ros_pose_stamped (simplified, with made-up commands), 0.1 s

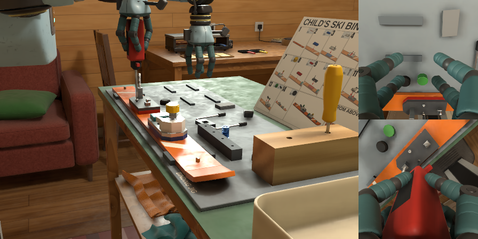R 337 81 1014, -2 3 -100, -69 -72 -1, 15, tips 21 -15 128, 19 16 128, -19 17 129, -19 -19 130. L 534 99 930, 0 0 -100, 0 -100 0, 39, tips 19 28 131, 19 -28 131, -19 -28 131, -19 28 131. Base. Camera 89 -955 1140, 32 90 -30, 94 -34 0
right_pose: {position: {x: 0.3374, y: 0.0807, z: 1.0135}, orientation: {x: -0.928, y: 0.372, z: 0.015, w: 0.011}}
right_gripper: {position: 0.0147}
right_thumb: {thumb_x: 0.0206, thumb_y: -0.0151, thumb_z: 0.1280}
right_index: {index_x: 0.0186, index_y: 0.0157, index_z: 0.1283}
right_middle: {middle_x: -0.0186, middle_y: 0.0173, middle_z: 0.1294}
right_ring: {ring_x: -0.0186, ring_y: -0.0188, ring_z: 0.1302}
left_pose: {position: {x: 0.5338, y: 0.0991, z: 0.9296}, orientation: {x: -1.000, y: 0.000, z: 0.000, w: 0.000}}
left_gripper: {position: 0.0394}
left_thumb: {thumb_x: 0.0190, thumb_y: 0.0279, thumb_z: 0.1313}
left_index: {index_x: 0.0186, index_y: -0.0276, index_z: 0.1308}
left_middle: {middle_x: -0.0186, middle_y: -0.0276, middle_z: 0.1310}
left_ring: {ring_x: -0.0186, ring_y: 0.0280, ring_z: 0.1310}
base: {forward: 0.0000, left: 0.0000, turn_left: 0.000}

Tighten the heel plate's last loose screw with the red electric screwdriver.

right_pose: {position: {x: 0.3372, y: 0.0804, z: 1.0091}, orientation: {x: -0.928, y: 0.372, z: 0.015, w: 0.011}}
right_gripper: {position: 0.0003}
right_thumb: {thumb_x: 0.0185, thumb_y: 0.0083, thumb_z: 0.1159}
right_index: {index_x: 0.0186, index_y: -0.0201, index_z: 0.1045}
right_middle: {middle_x: -0.0186, middle_y: -0.0216, middle_z: 0.1036}
right_ring: {ring_x: -0.0186, ring_y: 0.0222, ring_z: 0.1032}
left_pose: {position: {x: 0.5337, y: 0.0991, z: 0.9295}, orientation: {x: -1.000, y: 0.000, z: 0.000, w: 0.000}}
left_gripper: {position: 0.0401}
left_thumb: {thumb_x: 0.0189, thumb_y: 0.0282, thumb_z: 0.1314}
left_index: {index_x: 0.0186, index_y: -0.0285, index_z: 0.1313}
left_middle: {middle_x: -0.0186, middle_y: -0.0280, middle_z: 0.1311}
left_ring: {ring_x: -0.0186, ring_y: 0.0284, ring_z: 0.1311}
base: {forward: 0.0000, left: 0.0001, turn_left: 0.000}
